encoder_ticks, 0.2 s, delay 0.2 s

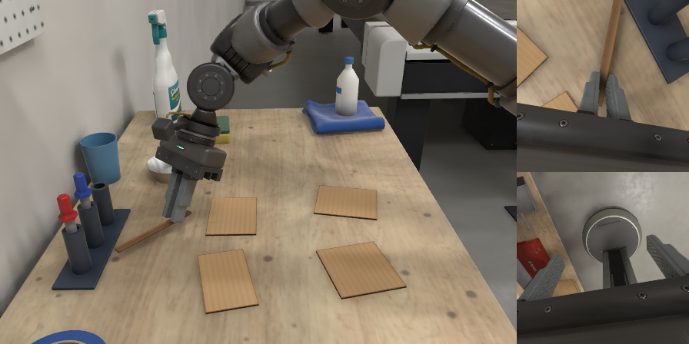R joints 157 -2 -123 109 -31 52 -150, 380 1 183, 0 0 -100, 0 -100 0, 110. L joints -18 129 -45 82 -50 26 -139, 191 837 35, -33 31 -89, 69 73 0, 11. Torso joints 610. Camera -437 686 445, 88 2 -47, 1 -100 -2
3833,2028,653,3290,1695,2643,341,110,1849,3517,1533,2979,1475,2348,470,11,610

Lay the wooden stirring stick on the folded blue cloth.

3833,2028,653,3290,1695,2643,341,110,1856,3541,1524,2971,1468,2377,455,0,610
